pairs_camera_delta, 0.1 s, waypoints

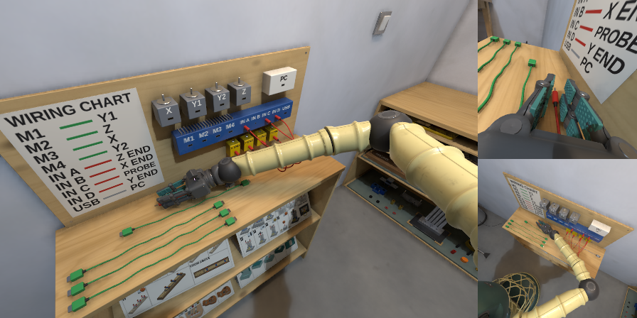R -243 129 711, -92 40 -2, -29 -62 73, 21. Camera 1387, 1 -77 -64

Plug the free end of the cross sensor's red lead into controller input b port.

position x=+0 y=-1 z=+1 rotation rx=+0.1 ry=-3.8 rz=-2.3
